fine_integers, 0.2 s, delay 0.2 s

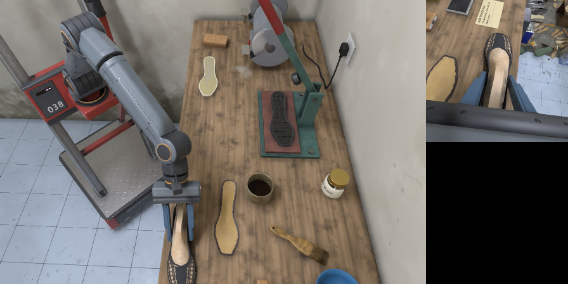R 872 -119 33, 45 -38 -81, -66 -75 -1, 51. Camera 1174 -250 931, -44 39 -81, 67 74 -1
87177,-11878,3316,26303,-9917,8520,5138

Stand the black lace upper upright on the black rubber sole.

87103,-11899,4997,26297,-9930,8517,3173
